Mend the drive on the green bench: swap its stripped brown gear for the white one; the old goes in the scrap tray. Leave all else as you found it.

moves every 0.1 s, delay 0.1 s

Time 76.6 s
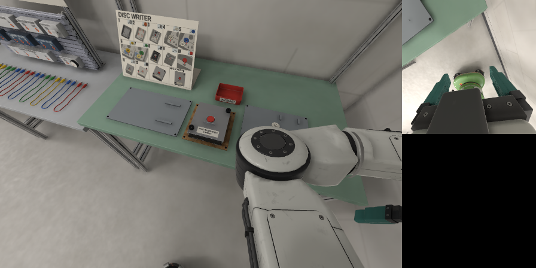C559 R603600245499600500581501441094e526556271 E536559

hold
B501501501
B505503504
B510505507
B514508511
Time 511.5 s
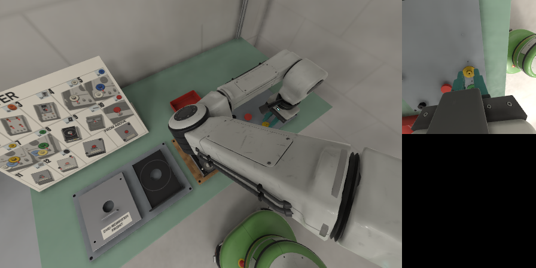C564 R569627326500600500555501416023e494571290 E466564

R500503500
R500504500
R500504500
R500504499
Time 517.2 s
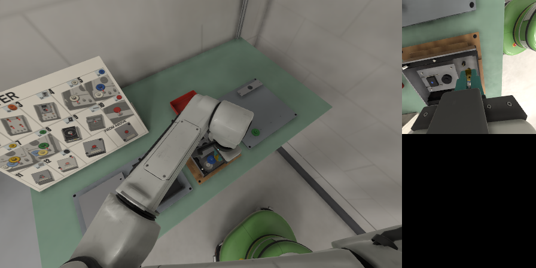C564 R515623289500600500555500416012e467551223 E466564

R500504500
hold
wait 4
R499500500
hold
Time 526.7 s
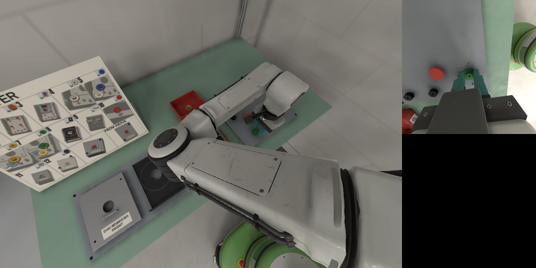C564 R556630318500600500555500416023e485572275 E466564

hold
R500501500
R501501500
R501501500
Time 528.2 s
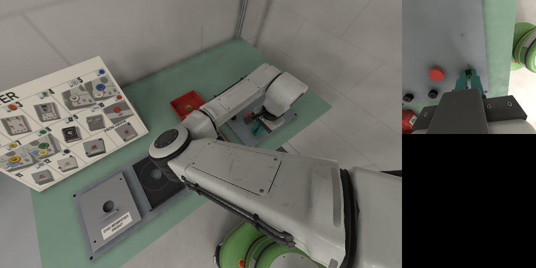C564 R556631318500600500555500416013e485572275 E466564

hold
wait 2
R500495500
R500489500
R500482500
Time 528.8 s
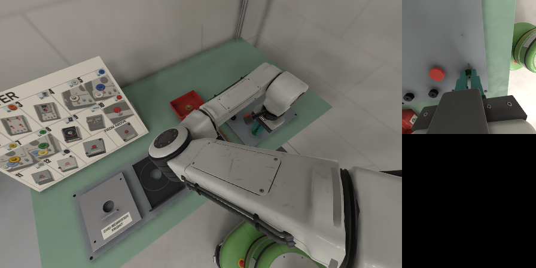C564 R556630318500600500555500416012e485572276 E466564

R499477500
R495472496e492486503
R488471491
R475480485
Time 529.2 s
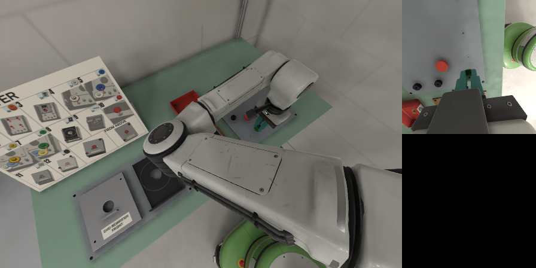C564 R555619317500600501555501416012e483568277 E466564

R465491479
R459498475
R458499474
R459499474
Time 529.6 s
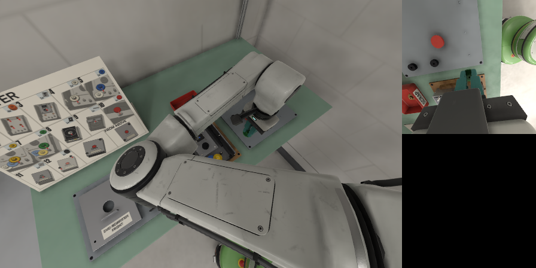C564 R540616308500600501555501416012e474563263 E466564

R461499474
R464499477
R468500480
R475506485
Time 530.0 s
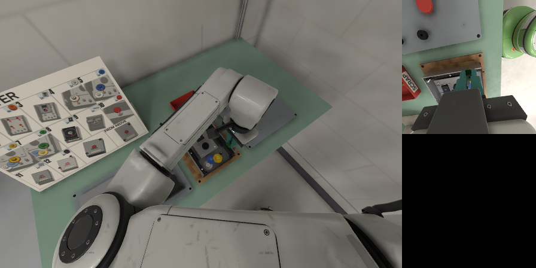C564 R524616298500600500555500416012e467556241 E466564

R482512490
R491516495
R497516498
R501514500
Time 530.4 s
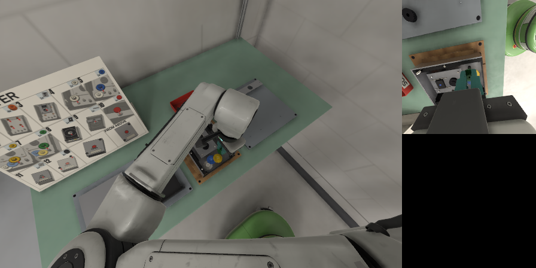C564 R518621294500600500555500416012e467554230 E466564

R501509500
R500504500
R500501500
hold
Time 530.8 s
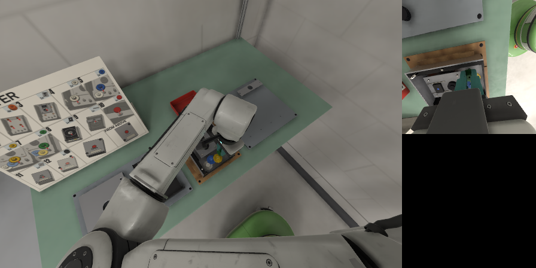C564 R518624294500600500555500416012e468556229 E466564

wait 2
R500500500
hold
R500501500
R501501500
hold
R501500499
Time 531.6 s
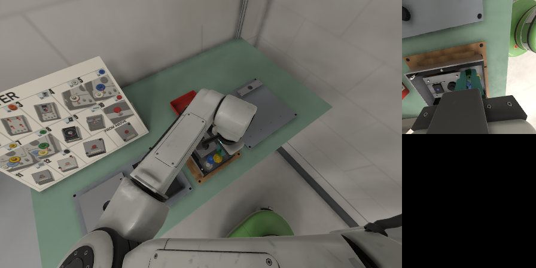C564 R518625295500600500555500416012e468556229 E466564

R500501499
hold
R500501500
hold
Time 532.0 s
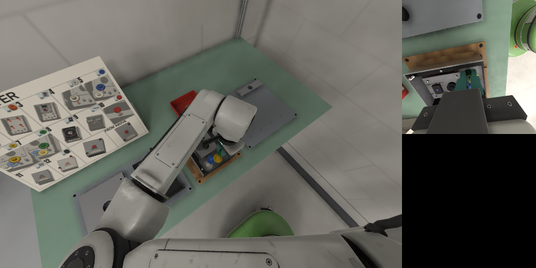C564 R518625294500600500555500416012e468557229 E466564

R500501500
hold
hold
R500500500
R500501500
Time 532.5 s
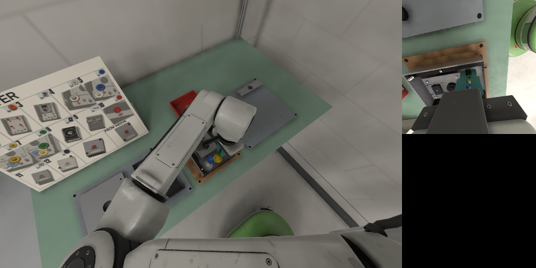C564 R518625294500600500555500416012e468557229 E466564

hold
R500501500
hold
R500501500
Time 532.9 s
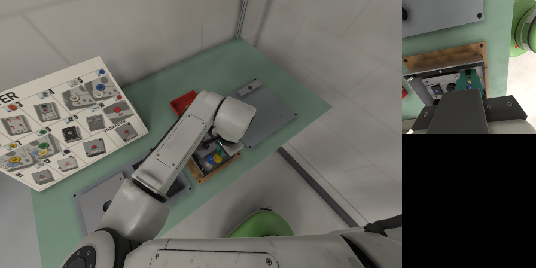C564 R518626294500600500555500416012e468557229 E466564

hold
R500501500
hold
R501501500
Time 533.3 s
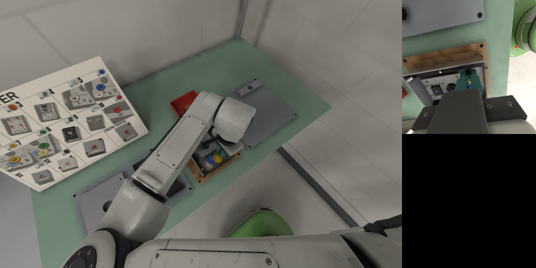C564 R518626294500600500555500416012e468557229 E466564

R500501500
R500501500
R500501499
R500501499
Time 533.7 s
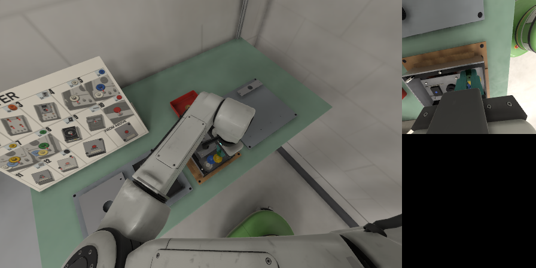C564 R518627294500600500555500416012e469557229 E466564

R500501500
R500501500
R500501500
R500501500
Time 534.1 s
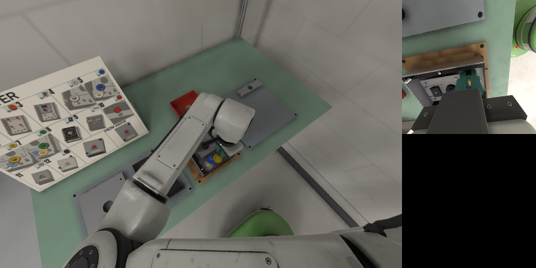C564 R518627294500600500555500416012e469558229 E466564

R500502500
hold
R500503500
hold
R500500500
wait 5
R500500500500500500514
R500499499500500500509
hold
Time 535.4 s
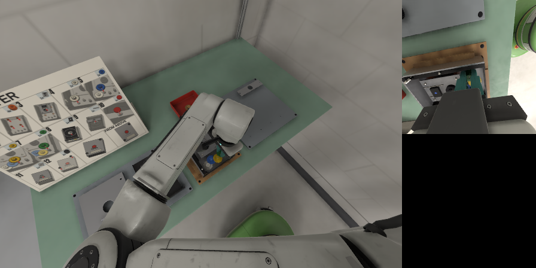C564 R518628294500600500555500416012e469558229 E466564

hold
hold
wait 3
R500495500
R500490500
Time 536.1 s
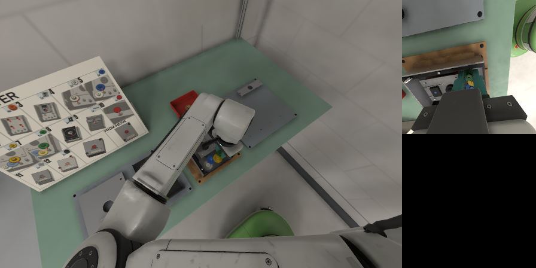C564 R518627294500600500555500416021e469558229 E466564

R500483501
R499478500500500500493
R494476495
R487478488
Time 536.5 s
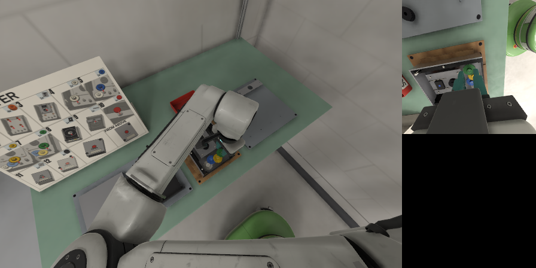C564 R518620294500600500555500416021e467555229 E466564

R477486480
R470495473500500500504
R465499469
R464499469
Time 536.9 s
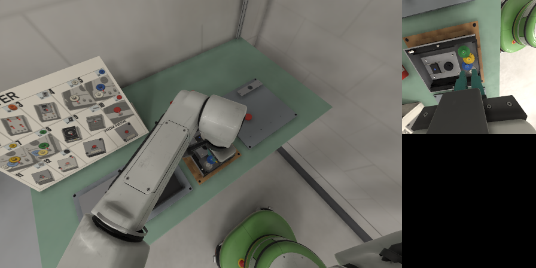C564 R507615285500600500555501416014e467547216 E466564

R465499469
R466500469
R465501469
R466502470
